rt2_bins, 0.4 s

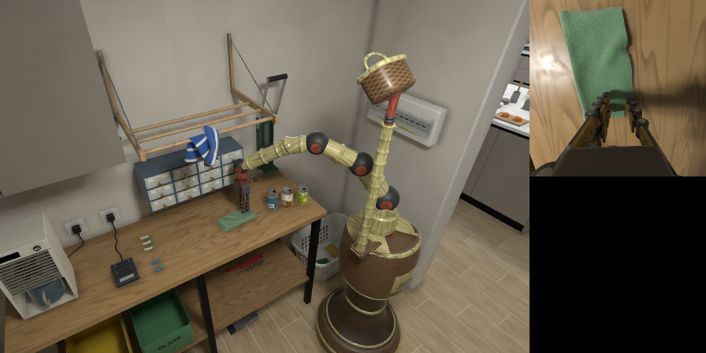R 553 511 941, 0 0 -100, 100 0 0, 28. Camera -699 1149 2130, 70 -43 -57, -53 -85 0

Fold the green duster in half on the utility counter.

0 125 129 123 128 128 131 201
